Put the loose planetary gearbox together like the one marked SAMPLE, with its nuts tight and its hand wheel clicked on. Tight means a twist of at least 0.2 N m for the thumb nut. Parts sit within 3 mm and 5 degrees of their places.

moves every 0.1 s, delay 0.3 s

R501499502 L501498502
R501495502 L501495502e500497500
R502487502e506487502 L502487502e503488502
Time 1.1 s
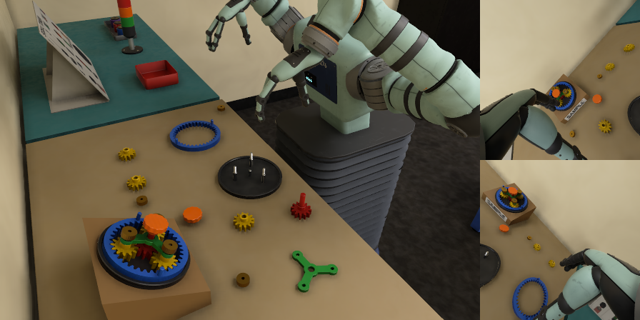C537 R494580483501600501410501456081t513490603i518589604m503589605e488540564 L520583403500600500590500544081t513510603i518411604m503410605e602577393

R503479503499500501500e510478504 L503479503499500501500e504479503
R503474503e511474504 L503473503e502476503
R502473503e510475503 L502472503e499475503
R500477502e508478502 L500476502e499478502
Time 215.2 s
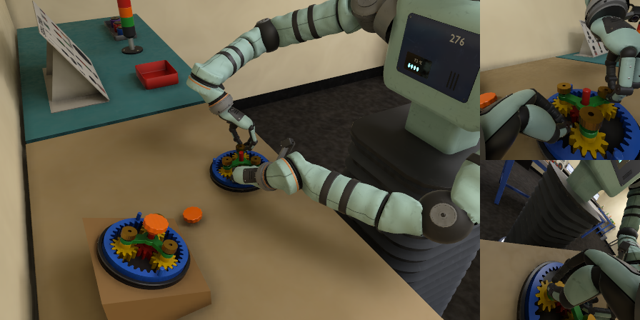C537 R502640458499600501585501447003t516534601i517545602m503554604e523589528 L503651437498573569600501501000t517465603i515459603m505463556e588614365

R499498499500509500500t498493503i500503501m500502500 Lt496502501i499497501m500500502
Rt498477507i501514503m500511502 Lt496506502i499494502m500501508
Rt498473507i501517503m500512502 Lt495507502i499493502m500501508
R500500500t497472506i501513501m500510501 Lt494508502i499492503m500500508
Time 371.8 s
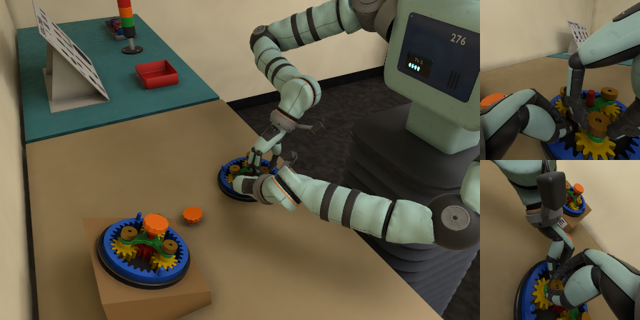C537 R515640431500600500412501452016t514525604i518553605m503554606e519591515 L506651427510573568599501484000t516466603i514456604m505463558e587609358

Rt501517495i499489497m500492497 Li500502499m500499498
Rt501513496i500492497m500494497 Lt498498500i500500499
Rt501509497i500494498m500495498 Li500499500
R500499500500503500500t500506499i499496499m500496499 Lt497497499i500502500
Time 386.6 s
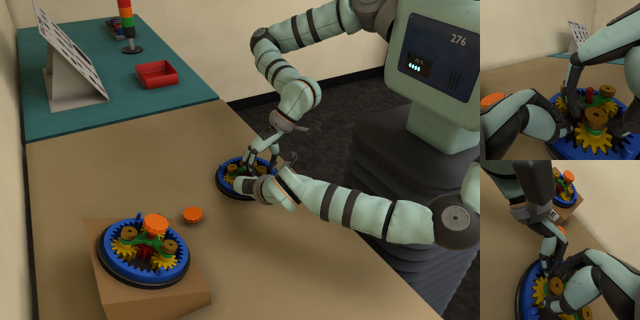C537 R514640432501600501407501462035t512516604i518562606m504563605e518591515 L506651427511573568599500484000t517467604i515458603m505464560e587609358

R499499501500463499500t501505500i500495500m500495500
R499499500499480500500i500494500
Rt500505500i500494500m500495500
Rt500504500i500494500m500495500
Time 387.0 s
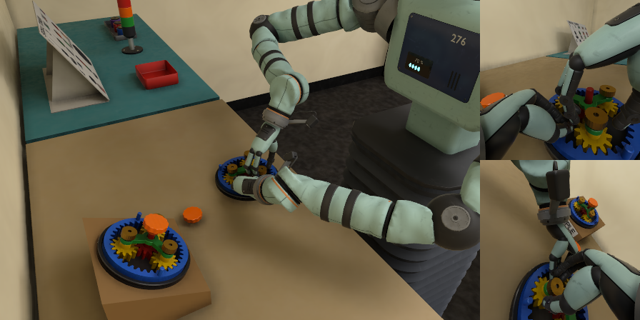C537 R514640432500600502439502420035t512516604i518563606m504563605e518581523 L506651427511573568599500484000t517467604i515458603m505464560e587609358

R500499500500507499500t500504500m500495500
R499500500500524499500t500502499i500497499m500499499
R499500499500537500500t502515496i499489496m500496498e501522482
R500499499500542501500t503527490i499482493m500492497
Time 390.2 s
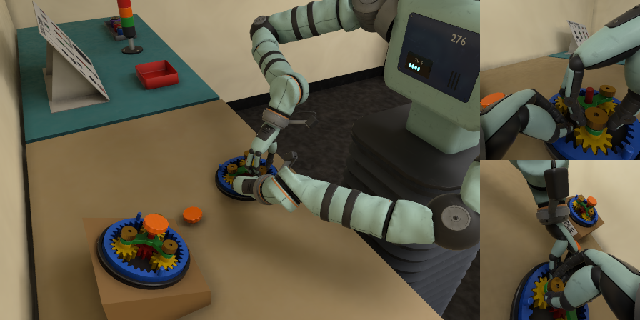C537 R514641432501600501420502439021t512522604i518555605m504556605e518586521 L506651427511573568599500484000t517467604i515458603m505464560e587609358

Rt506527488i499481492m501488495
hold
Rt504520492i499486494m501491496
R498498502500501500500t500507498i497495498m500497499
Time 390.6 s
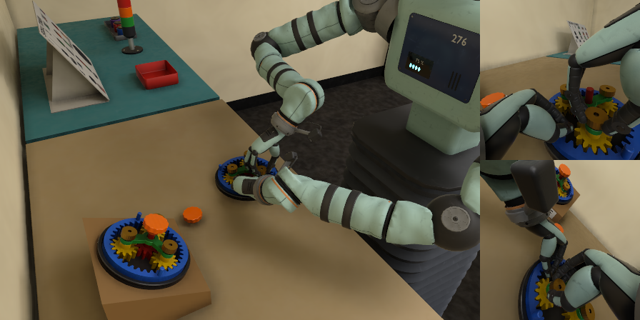C537 R514641432501600501404501472016t511526603i517552604m503557605e519594511 L506651427511573568599501484000t517467604i515458603m505464560e587609358

Rt499500500i498501500m499500500
Rt499499500i499502500m499501500
Rt500499500i499502500m499502500
R499498502t500499500i498502500m500503500
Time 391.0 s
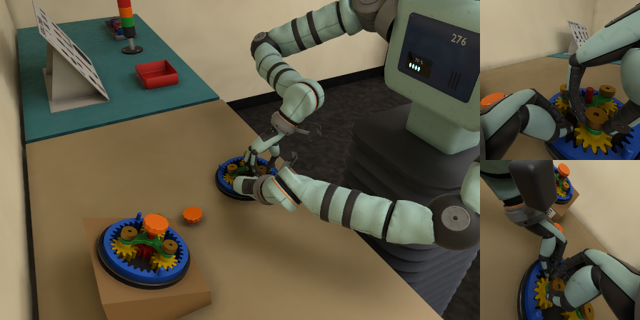C537 R514641432501600501404501472019t512524604i519553605m503557605e519594511 L506651427511573568599501484000t517467604i515458603m505464560e587609358

Rt500495500i499505500m500506500
Rt500493500i499507500m500504500
Ri500507500
R499500500500496500500i500504500m501500500
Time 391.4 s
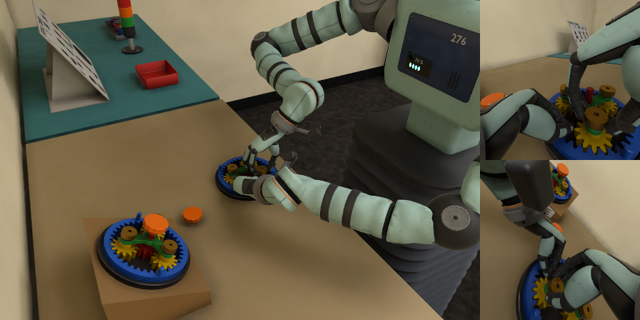C537 R514640432501600501404501473024t512522604i518557605m503560605e519594511 L506651427511573568599500484000t517467604i515458603m505464560e587609358

R499500501500477500500m501500500
R499499502500456499500t501500501
R499499502500446499500
R499499501499449499500e497464523
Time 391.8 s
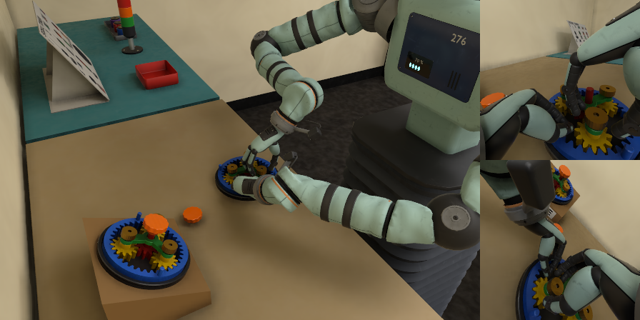C537 R514641432501600501406501466035t512516604i517564605m503563605e519593512 L506651427511573568599500484000t517467604i515458603m505464560e587609358

R498498500498468500500
hold
hold
R499499500500500499500
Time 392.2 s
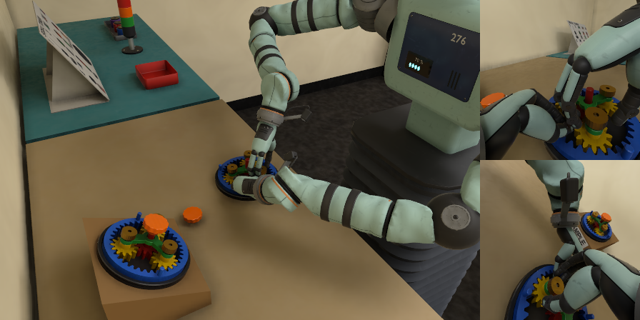C537 R514640432500600502455501411035t513516605i517564605m504563605e518578524 L506651427511573568599500484000t517467604i515458603m505464560e587609358

hold
hold
Rt500503500i500498500m500497500
Rt500506500i500492500m500492500
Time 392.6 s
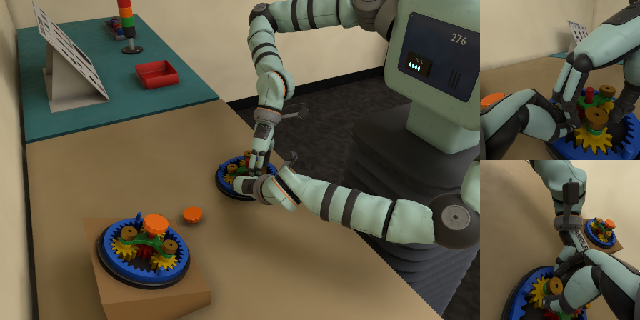C537 R513640432500600501456501410035t513516605i517564605m504563605e518578525 L506651427511573568599500484000t517467604i515458603m505464560e587609358

R500500500i500490500m500495500
R500500500500503500500t500505500i500495500m500495500
R500500500500521500500i500498500m500498500
R500500500500540500500t501512497i500493498m500497499
R500499500500550500500t503523492i500485495m500493497
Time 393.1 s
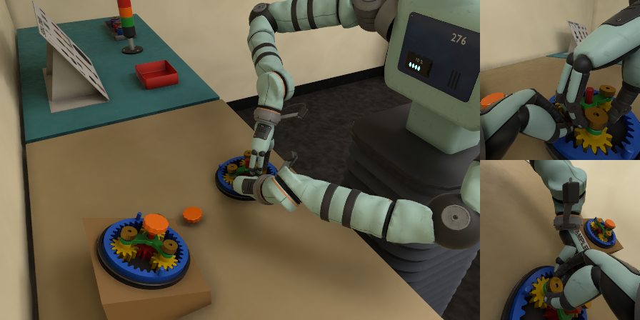C537 R513641432500600501455501411024t513521605i517556605m504557605e518578525 L506651427511573568599500484000t517467604i515458603m505464560e587609358

R500499500501549501500t505532485i499479491m500489495e501530467
R499498499501533502500
R498498499501516502500t509531486i498478491m500487495
R498498501500507501500i498480492
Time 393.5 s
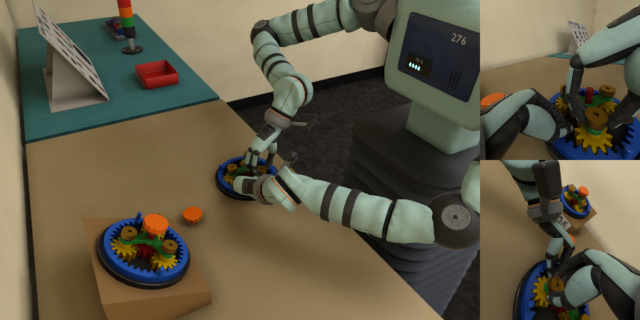C537 R514641433502600501409502459017t509525604i519555605m503556605e519591515 L506651427511573568599500484000t517467604i515458603m505464560e587609358

R498497502500504500500t514529488i497484494m501488496
Rt513524490i495487495m501492497
Rt514519494i498489496m501494498
Rt513514496i498492497m500497499
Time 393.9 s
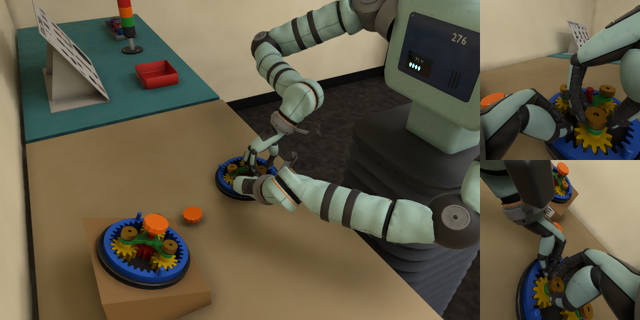C537 R514641433501600501404501474016t506525604i519553605m503554605e519594511 L506651427511573568599500484000t517467604i515458603m505464560e587609358

Rt511511497i499493498m500498499
Rt507508499i499495499m500499500
Rt501503500i500498500
Rt499500500i501500500m500501500
Ri500501500
Rt500499499i500502499m500502499
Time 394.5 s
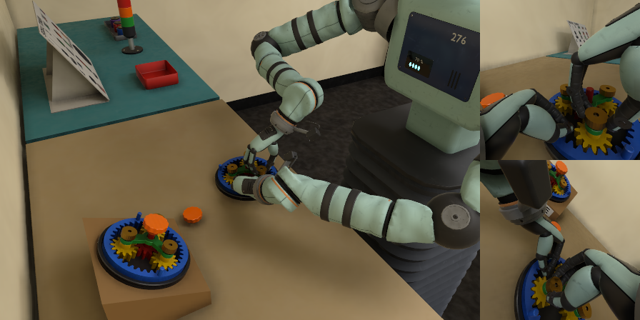C537 R513640433501600501403501474020t509522605i518555606m503554605e519594512 L506651427511573568599500484000t517467604i515458603m505464560e587609358

R500499500t500498500i500502500m500502500
Rt501494500i500505500m500506500
Rt503493500i500507500m500508500
Rt503495500i500505500m500506500
Rt503498500
R500499500500499500500t502500500
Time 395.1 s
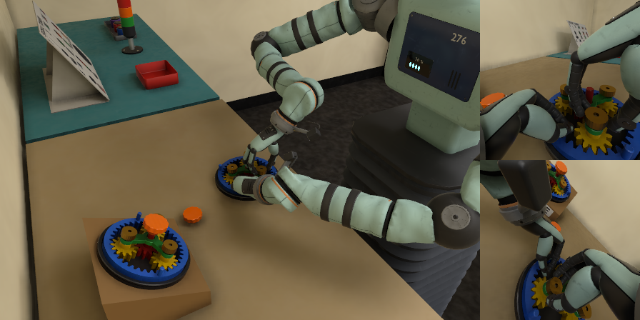C537 R514640433501600501403501474029t509518604i518560605m503559605e519594511 L506651427511573568599500484000t517467604i515458603m505464560e587609358

R500499500500487500500
R500500500500470500500
R500499501500460499500
R499498501499457499500
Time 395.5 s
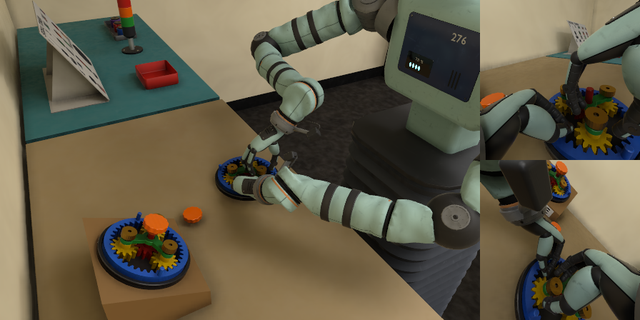C537 R514640433501600501404501471036t512515604i518563605m503563605e519592513 L506651427511573568599500484000t517467604i515458603m505464560e587609358

R499499501499457499500e497470520
R499499500499458499500t500501500i500499500m501499500
R498499500499470499500t500507500i500493500m501494500
R498499500t500506500i500494500
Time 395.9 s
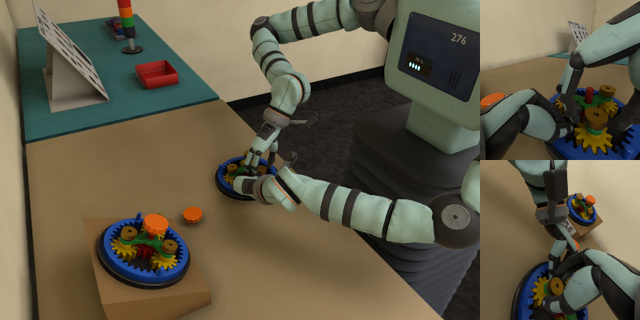C537 R514640433500600502437502422036t512515604i518563605m503563605e518581523 L506651427511573568599500484000t517467604i515458603m505464560e587609358

Rt501511498i499493499m500497500 L502508501
Rt500501500i500497500m500498500
R500500500500515500500t500498500i500496500m500496500
R500499499500535500500i500501500
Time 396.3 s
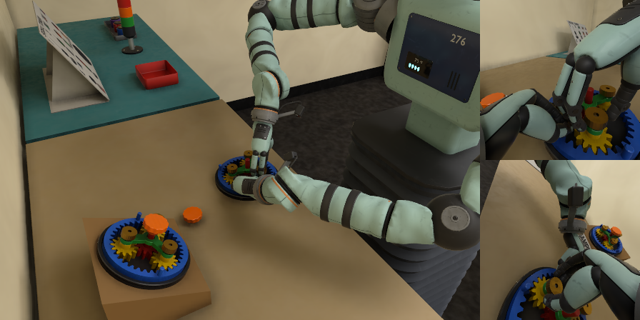C537 R514641432500600502467502406027t512520604i518558605m504559605e517576525 L506651427511573568599500484000t517467604i515458603m505464560e587609358

R500499499500547501500t500503500i500498500m499500500
R500499500500550501500t502517496i499489497m500497499
R500499500500547501500t503529489i499481493m500492496e501528469
R500499500501541501500t504531486i499479491m501490496
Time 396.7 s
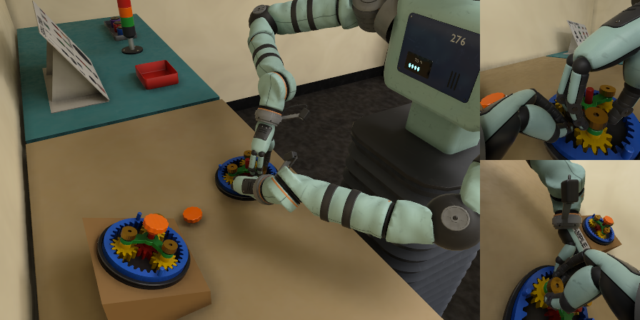C537 R514641432501600502437502422024t513520604i518556605m504556605e518584522 L506651427511573568599500484000t517467604i515458603m505464560e587609358

R499498501501526502500
R499498501501511501500t510530486i497479491m500487495 L502509501
Rt512529487i495482492
R499499502500500501500t513526489i496483493m500487495
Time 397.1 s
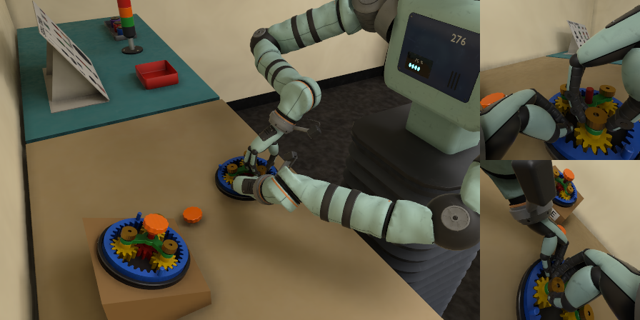C537 R514641432502600501403502476017t507525603i521552605m504556605e519595510 L506651427511573568599500484000t517467604i515458603m505463560e587609358

Rt512524491i498485494m500489496
Rt507520493i499488496m500490497
R499499502t505517494i498490496m500491497
R499498502t502508498i499495499m501496499
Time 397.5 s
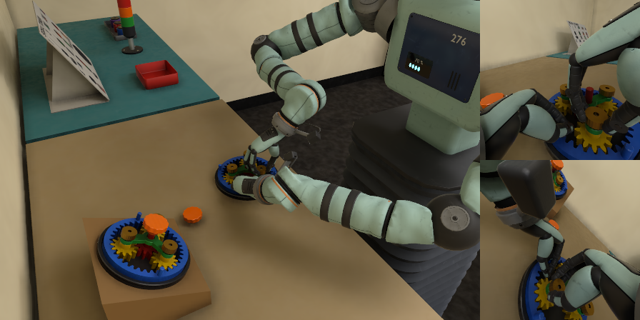C537 R514641432500600501402500480016t512525604i519551605m503556605e519595510 L506651427511573568599501484000t517467604i515457604m505463560e587609358

Rt499500500i500499500m501500500
Rt500499500i501500500m500501500
Rt500499499i500501499m500502499
Rt501499499i500501499m500502499
R499499501500500499500t500497500i500503500m500504500
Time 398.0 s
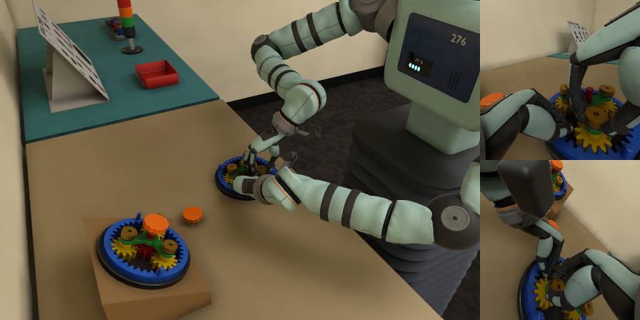C537 R514640432500600501402500480019t512524604i519553605m504557606e519595510 L506651427511573568599501484000t517467604i515457604m505463560e587609358

Rt500492500i499508500m500506500
Rt500493501i498509500m500504500
R500499500t500496501i498506500m500501500
R500499501500493500500i499502500
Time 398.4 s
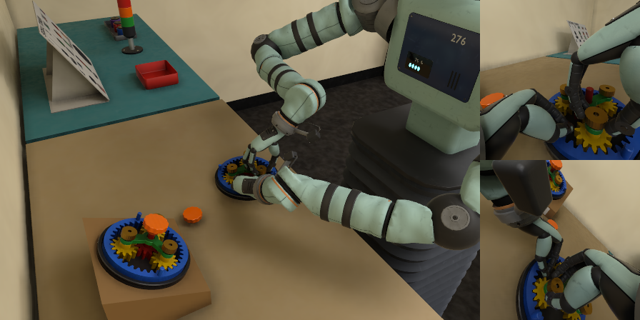C537 R514640433501600501402501481024t512521604i520556605m504560605e519595510 L506651427511573568599500484000t517467604i515457604m505463560e587609358

R498499502500478500500
R498498502500466500500
R499498501500462500500
R499498501499462500500e499472524
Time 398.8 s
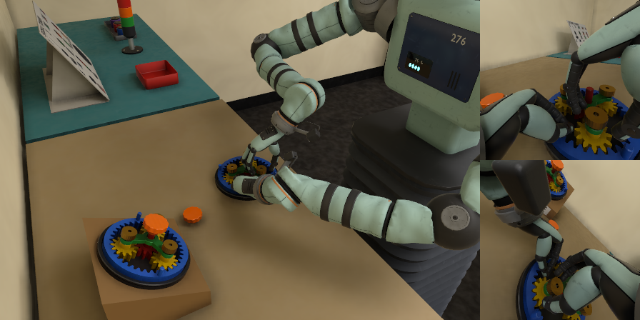C537 R514640433501600501403501477036t512515605i518564605m504563605e519594511 L506651427511573568599500484000t517467604i515457604m505463560e587609358

R499499500499462499500
R499499500499469499500t500506500i500496500m500495500
R499500500499484499500i500490500m500490500
R500500499t500506500m500495500
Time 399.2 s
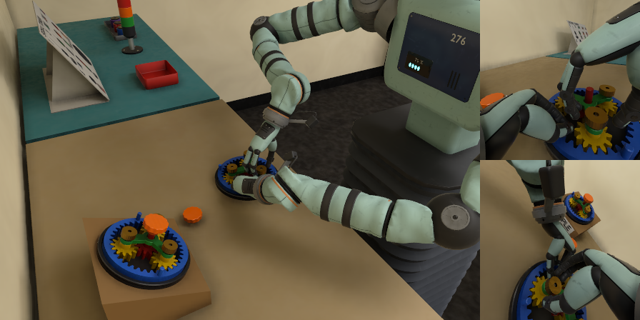C537 R513640433500600502429501430036t512515605i518563605m504563605e518584522 L506651427511573568599500484000t517467604i515458604m505463560e587609358

Rt500505500i500495500m500495500
R500500500500509500500t500503500i500499500m500499500
R500500500501529500500t501511497i499493498m500496499
R500499500500545500500t503523491i499484494m500493497
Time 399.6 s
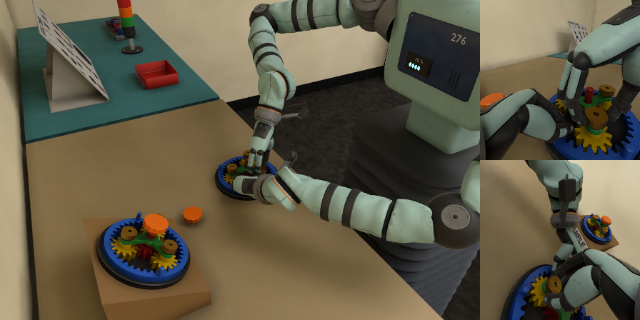C537 R513640433500600501451501413023t512521605i518557605m504556605e518579525 L506651427511573568599500484000t517467604i515458604m505463560e587609358

R499499500500552501500t505530486i499478491m500490495
R499499499500543501500t507528488i499479492m500491496e501527469
R500498498500522501500t510527488i498478491m500492497
Rt513525490i496480492m501494499
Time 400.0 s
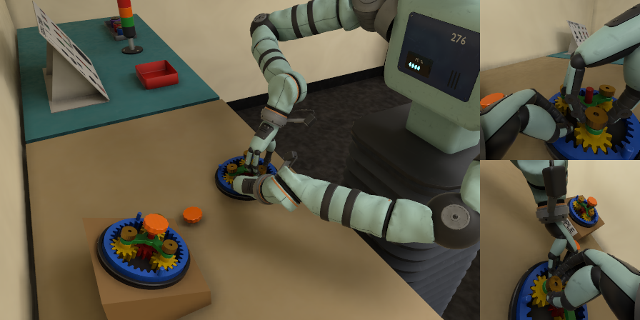C537 R513641433501600501422502438018t509524604i518556605m503554605e519586521 L506651427511573568599500484000t517467604i515458604m505463560e587609358

Rt514521492i494485494m501496499
Rt514516495i494488496m500499500
Rt508509498i499492498
Rt500502500i502498500m500499500
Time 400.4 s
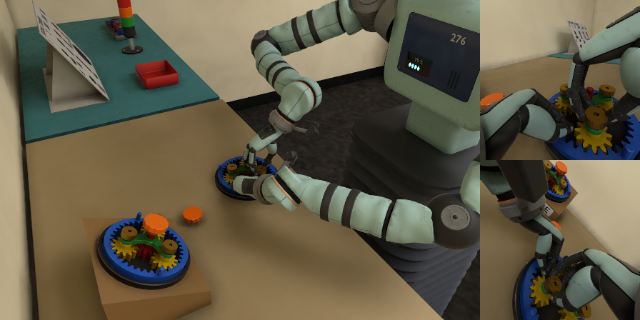C537 R513641434501600501404501473012t505527603i521553605m503550604e519593513 L506651427511573568599500484000t517467604i515458603m505464560e587609358

R500498499t499500500i502499500m500500499
R500498499t500500499i501501499m500501499
Rt501499499i502501499m500502499
Rt501499499i502502499m500503500
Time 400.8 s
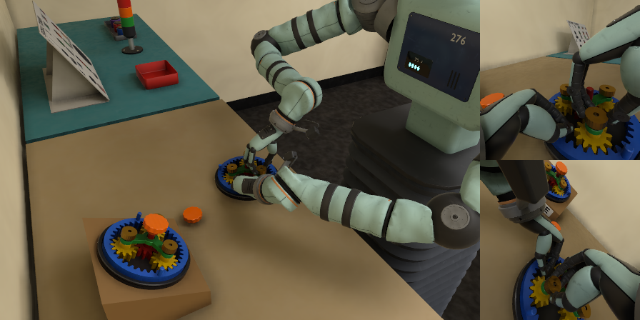C537 R513641434500600501404501472015t505525603i520555605m503551604e519593513 L506651427511573568599500484000t517467604i515458603m505464560e587609358

Rt504492501i500508500m500510501
Rt507490501i498507500m500511501
Rt507493502i496505501m500508501
hold
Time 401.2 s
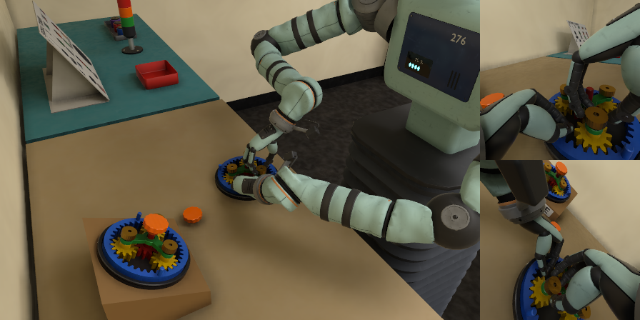C537 R513640434501600501404501472020t505523603i523557604m503554604e519593513 L506651427511573568599500484000t517467604i515458604m505463560e587609358

R500498500t502500501i497501501
R500496500t501501500i498500500
R499493500
R499488500
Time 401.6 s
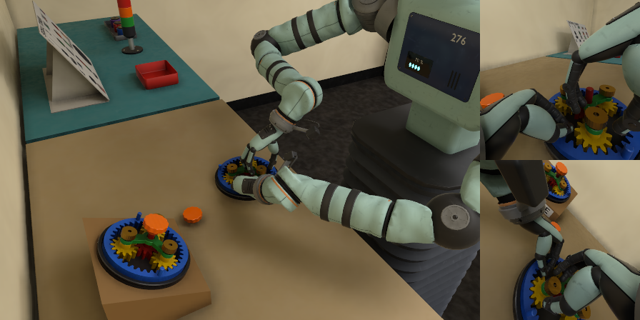C537 R513640434501600501404501472036t512514604i520563605m503563605e519593513 L506651427511573568599500484000t517467604i515458603m505463560e587609358

R499483500
R500481499
R500482499
R499486500
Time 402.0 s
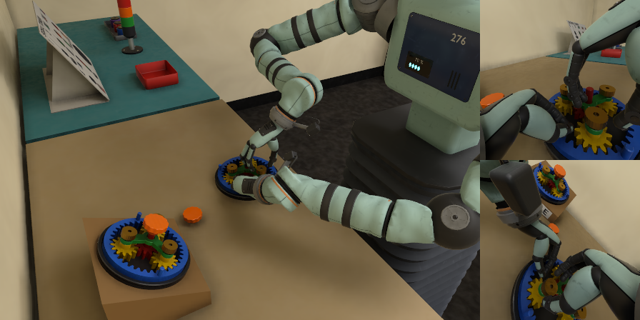C537 R513637434500600501404501472035t512515605i518563605m503563605e518592513 L506651427511573568599500484000t517467604i515458603m505463560e587609358

R500492500
R500496500
hold
hold
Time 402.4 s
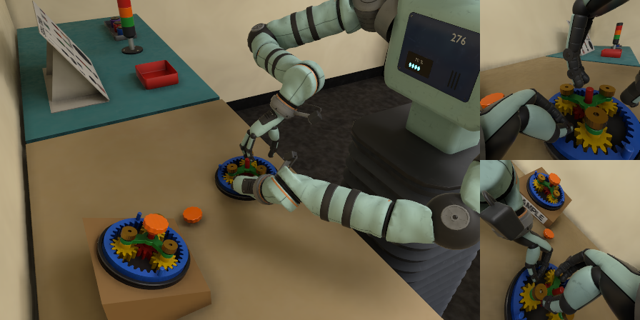C537 R513630433501600501404501472035t512515605i518563605m503563605e517588512 L506651427511573568599500484000t517467604i515458603m505463560e587609358

hold
Rt500499500i500502500m500499500
Rt500493501i499509501m501490495
Rt500484501i497518501m501477480
Rt500478499i496521498m501476469
Rt500481498i496516497m501485466
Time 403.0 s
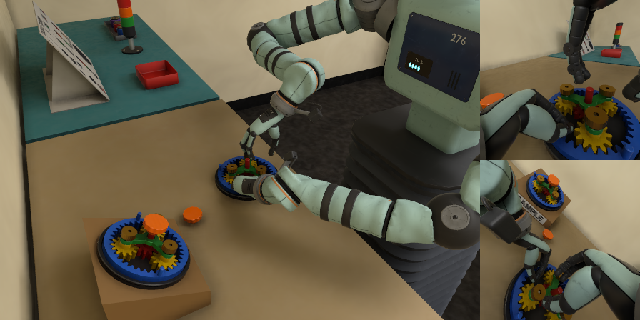C537 R513629433501600501404501472036t512515605i518563605m503563605e516588512 L506651427511573568599500484000t517467604i515458603m505463560e587609358

hold
Rm500499492
Rm500500496
Rt500502501i500499500
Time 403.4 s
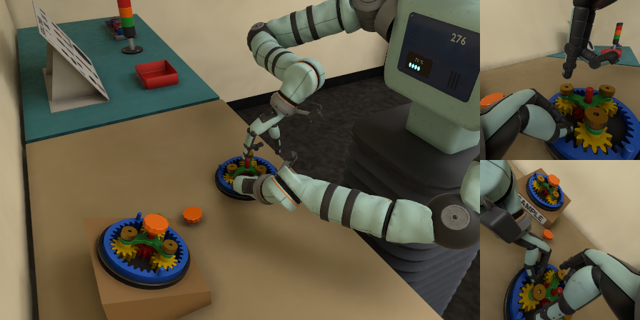C537 R513629433501600501404501472054t512495605i514585605m504537574e516588512 L506651427511573568599500484000t517467604i515458603m505463560e587609358

R500499499503494501500t500510501i500494501
R502499499509483503500t500512501i500489501
R504499499513474507500t501511501i500485501
R504500499515468509500t501508500i500487500
